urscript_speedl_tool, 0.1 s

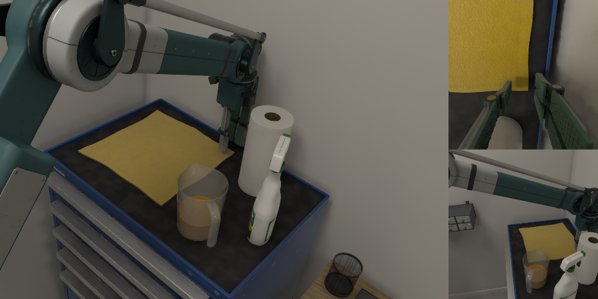R 113 767 1076, 0 100 0, 61 0 79, 47. Camera 1776, 8 60 80, 99 -13 0

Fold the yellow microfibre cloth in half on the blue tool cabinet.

speedl(in_tool([-0.005, 0.000, 0.056, 0.00, 0.00, 0.00]), a=5)
rq_move(182)
